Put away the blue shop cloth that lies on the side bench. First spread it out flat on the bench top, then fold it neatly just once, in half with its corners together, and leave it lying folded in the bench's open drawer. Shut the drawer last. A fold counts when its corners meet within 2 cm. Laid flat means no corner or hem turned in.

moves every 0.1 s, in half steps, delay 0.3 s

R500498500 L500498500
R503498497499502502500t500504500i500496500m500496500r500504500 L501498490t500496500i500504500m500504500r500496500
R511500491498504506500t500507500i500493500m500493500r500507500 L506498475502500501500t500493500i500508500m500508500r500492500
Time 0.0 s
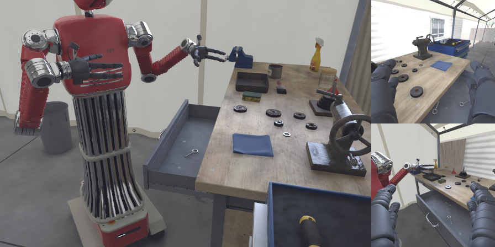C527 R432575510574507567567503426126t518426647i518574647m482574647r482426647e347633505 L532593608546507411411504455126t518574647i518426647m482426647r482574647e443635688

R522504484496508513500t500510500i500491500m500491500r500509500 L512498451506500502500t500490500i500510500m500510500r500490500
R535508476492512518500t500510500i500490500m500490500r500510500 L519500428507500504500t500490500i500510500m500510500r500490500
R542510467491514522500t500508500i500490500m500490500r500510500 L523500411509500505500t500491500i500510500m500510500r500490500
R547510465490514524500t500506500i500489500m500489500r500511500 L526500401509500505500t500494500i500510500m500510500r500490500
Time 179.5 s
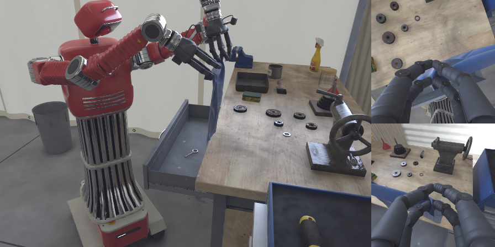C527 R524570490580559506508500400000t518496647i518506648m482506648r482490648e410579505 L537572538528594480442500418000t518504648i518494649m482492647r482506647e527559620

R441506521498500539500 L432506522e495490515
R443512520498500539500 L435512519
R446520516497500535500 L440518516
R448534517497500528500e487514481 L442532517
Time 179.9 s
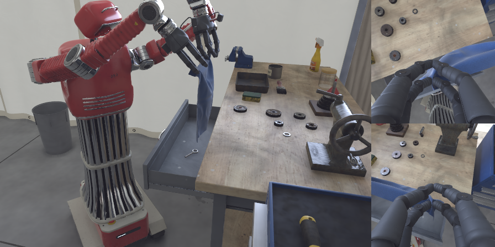C527 R512570493563577505508500400000t518496647i518506648m482506648r482490648e409570508 L525571542528594480442500418000t518504648i518494649m482492647r482506647e524553625

R449548515498500520500e472534451 L444546518
R452566512500500515500e463550438 L451562514
R459574510501498511500e466558443 L459572510
R470578509501498509500e472564457 L470574509
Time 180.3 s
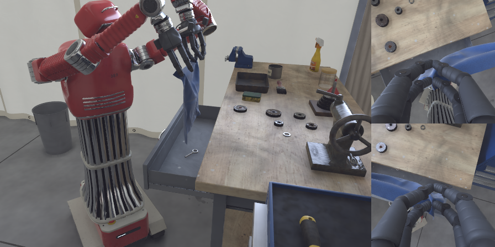C527 R500575497542590503508500400000t518496647i518506648m482506648r482490648e409568509 L512576546528594480442500418000t518504648i518494649m482492647r482506647e524553627

R480572508e479556466 L479570508
R488566505e483552474 L487564506
R493570502 L494566504
R497552501500500500500 L498550499
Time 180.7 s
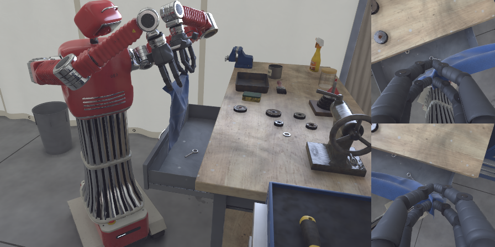C527 R492590499535594503508500400000t518496647i518506648m482506648r482490648e402579497 L503591548528594480442500418000t518504648i518494649m482492647r482506647e526556628

R497540503 L497540503
R497520501 L497522503
hold
hold
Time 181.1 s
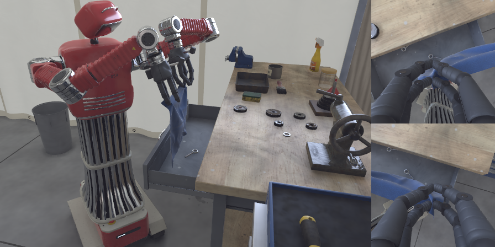C527 R490604500534594503508500400000t518496647i518506648m482506648r482490648e399589493 L502604548528594481442500418000t518504648i518494649m482492647r482506647e528562628

hold
R499498502
hold
hold
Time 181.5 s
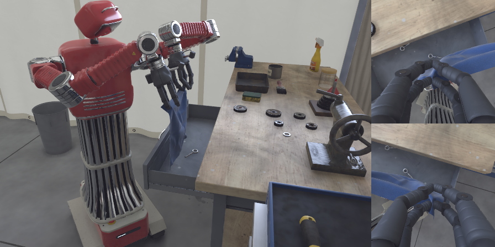C527 R490607500534594503508500400000t518496647i518506648m482506648r482490648e398591492 L501607548528594481442500418000t518504648i518494649m482492647r482506647e529563628

hold
hold
hold
hold
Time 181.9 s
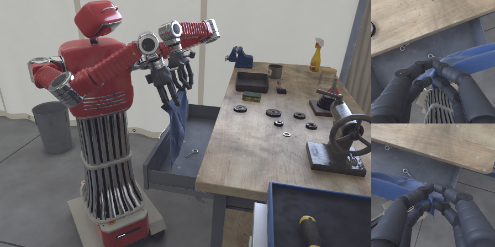C527 R490607500534594503508500400000t518496647i518506648m482506648r482490648e399592492 L501607548528594481442500418000t518504648i518494649m482492647r482506647e529563628

hold
hold
hold
hold
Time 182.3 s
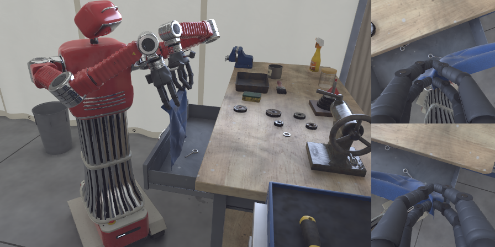C527 R490607500534594503508500400000t518496647i518506648m482506648r482490648e399592492 L501607548528594481442500418000t518504648i518494649m482492647r482506647e529563628

hold
hold
hold
hold
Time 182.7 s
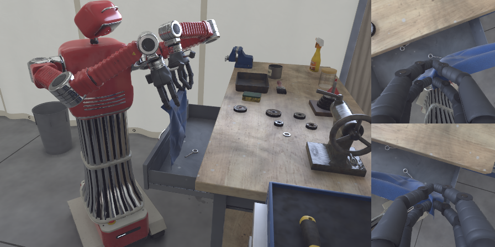C527 R490607500534594503508500400000t518496647i518506648m482506648r482490648e399592492 L501607548528594481442500418000t518504648i518494649m482492647r482506647e529563628

hold
hold
hold
hold
hold
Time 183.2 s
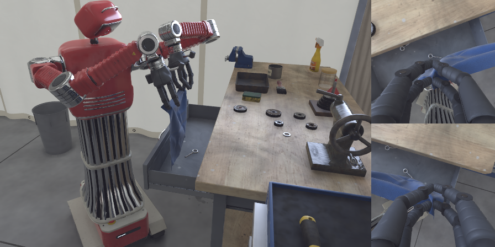C527 R490607500534594503508500400000t518496647i518506648m482506648r482490648e399592492 L501607548528594481442500418000t518504648i518494649m482492647r482506647e529563628

hold
hold
hold
hold
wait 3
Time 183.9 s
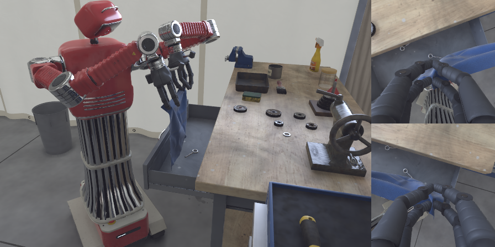C527 R490607500534594503508500400000t518496647i518506648m482506648r482490648e399592492 L501607548528594481442500418000t518504648i518494649m482492647r482506647e529563628

hold
hold
hold
hold
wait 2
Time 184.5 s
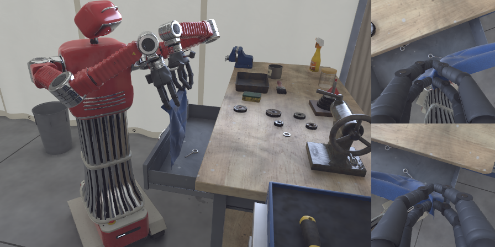C527 R490607500534594503508500400000t518496647i518506648m482506648r482490648e399592492 L501607548528594481442500418000t518504648i518494649m482492647r482506647e529563628

hold
hold
hold
hold
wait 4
